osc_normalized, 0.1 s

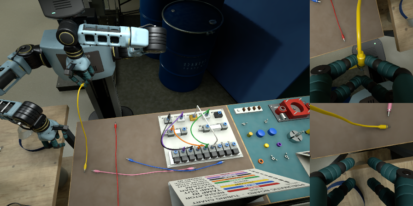R 469 -106 1028, 2 9 -100, 98 -18 0, 19, tips 18 -17 131, 19 17 131, -19 17 131, -19 -17 131. L 289 35 1192, 8 -4 -100, -31 -95 1, 5, tips 19 10 130, 19 -11 131, -19 -5 129, -19 5 130. Base. Camera 853 233 1786, -56 11 -82, 16 99 3

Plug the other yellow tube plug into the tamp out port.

[0.021, 0.107, -0.021, 0.000, 0.000, 0.000, 0.67, 0.000, 0.000, 0.000, 0.000, 0.000, 0.000, 0.000, 0.000, 0.000, 0.000, 0.000, 0.000, 0.003, 0.102, 0.022, -0.004, -0.019, -0.041, 1.00, 0.000, 0.000, 0.000, 0.000, 0.000, 0.000, 0.000, 0.000, 0.000, 0.000, 0.000, 0.000, 0.000, 0.000, 0.000]
